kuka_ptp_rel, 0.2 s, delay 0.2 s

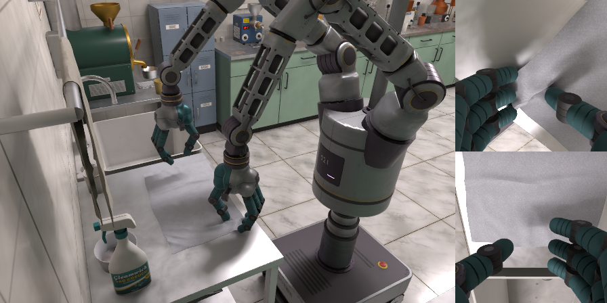R joints -7 45 -24 92 -5 42 -6, 727 -318 967, -1 -1 -100, 100 0 -1, 55, tips 0 -43 232, 37 40 234, 0 40 234, -37 41 234. L joints -31 56 -30 106 10 27 138, 640 73 888, 0 0 -100, 71 -71 0, 45, tips 0 37 231, 37 -32 234, 0 -37 233, -37 -36 234. Torso joints 177. Camera 1034 856 1695, -36 -78 -52, -91 42 0

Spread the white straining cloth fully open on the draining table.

R: GRIP(55.6)
L: PTP_REL {A1 0.02, A2 -0.24, A3 -0.05, A4 0.49, A5 -0.02, A6 -0.29, A7 -0.15}
L: GRIP(47.7)
